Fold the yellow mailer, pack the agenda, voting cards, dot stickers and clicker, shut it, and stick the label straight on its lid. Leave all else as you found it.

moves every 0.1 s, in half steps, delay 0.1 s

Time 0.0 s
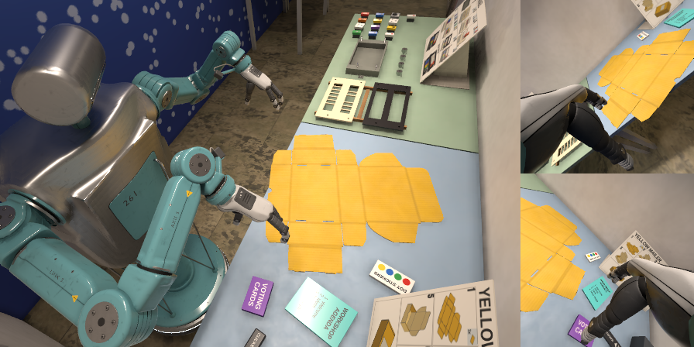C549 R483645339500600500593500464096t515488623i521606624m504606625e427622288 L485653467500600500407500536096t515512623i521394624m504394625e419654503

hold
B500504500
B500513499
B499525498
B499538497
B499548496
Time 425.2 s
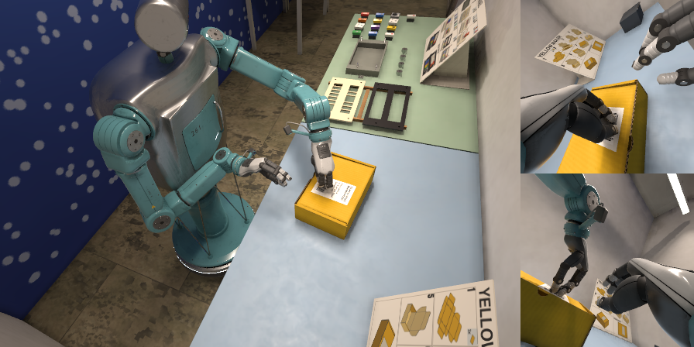C549 R497672393576542451526411464023t515539624i521582628m505572626e395690385 L526678396500600501478499598005t515463624i521444625m504443625e510651487

hold
Li500496502
hold
Lt501501501i500495502
Lm499496502
L502516502t500499500
L506516501i500494502
L508516499
L510514497m500496502
L510514497i501493502
L510514497
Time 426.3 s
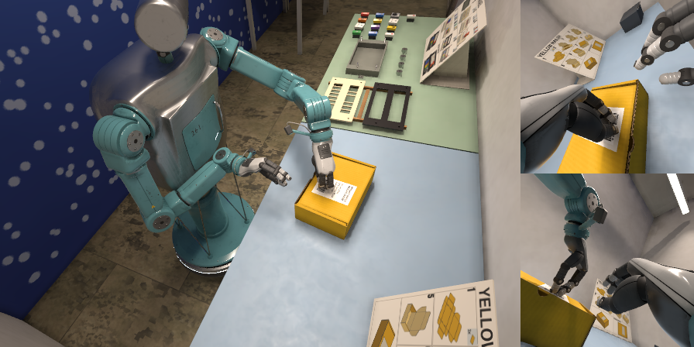C549 R497672393576542451526411464023t515539624i521582628m505572626e395690385 L527678395500600502479498598005t516463624i521445625m504443625e510650486

L510514497i501492502
L510514497
Li500492502m500496502
Li500491502
Lm500495502
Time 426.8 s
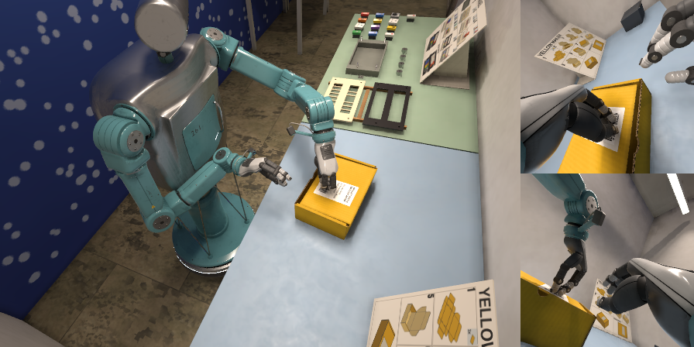C549 R497672393576542451526411464023t515539624i521582628m505572626e395690385 L529678394500600502479498598005t516463624i521443625m504443625e510649485

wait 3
L500512502i500491502
L498512504
L498512504
L496512503
L494512503i500494501
L492512503m500499502
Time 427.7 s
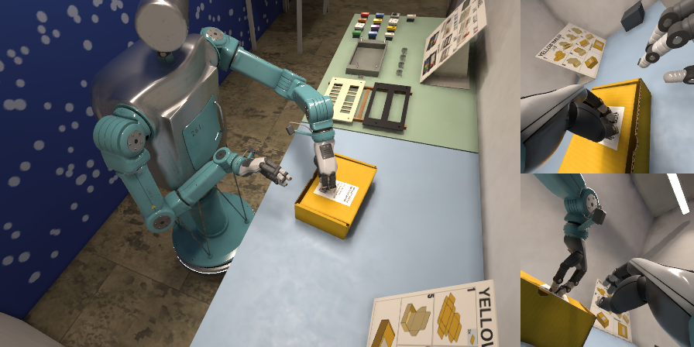C549 R497672393576542451526411464023t515539624i521582628m505572626e395690385 L528678395500600502478498598008t516463624i521440626m504440626e510650486

L491514505i501496501
L491512505i501498501m500500501
L491514505i501500501
L491514505i500502500
L491514507i500503499m500501500
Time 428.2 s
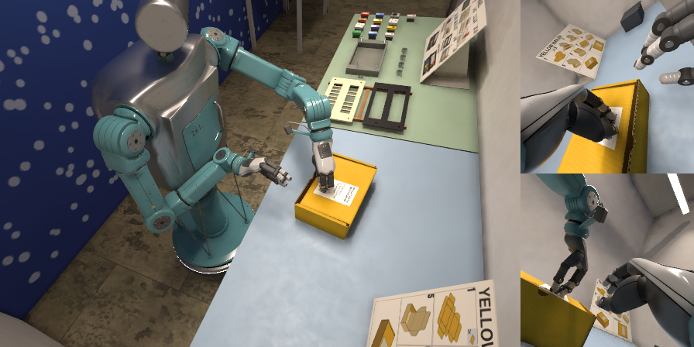C549 R497672393576542451526411463023t515539624i521582628m505572626e395690385 L527678395500600501478499598009t516463624i521437627m504441626e510650486

Li500504499
Li500504499
Li500504499
Li500504499m500501500
Lt500501500i500502499m500499500
